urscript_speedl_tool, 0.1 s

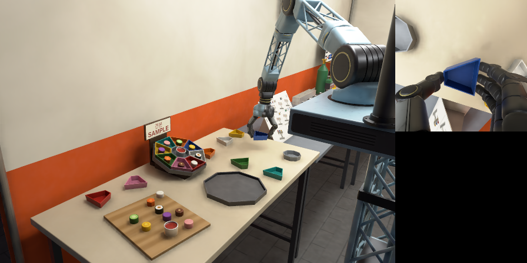R 362 627 1692, -3 100 1, -97 -3 26, 70, tips 0 -49 176, 30 45 178, 0 45 178, -30 45 178. Camera 717, 0 34 94, 100 -1 0

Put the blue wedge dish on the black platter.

speedl(in_tool([0.129, -0.003, -0.030, 0.05, 0.00, 0.67]), a=5)
rq_move(163)
set_thumb([0.000, 0.000, 0.000])
set_index([0.000, 0.000, 0.000])
set_middle([0.000, 0.000, 0.000])
set_ring([0.000, 0.000, 0.000])
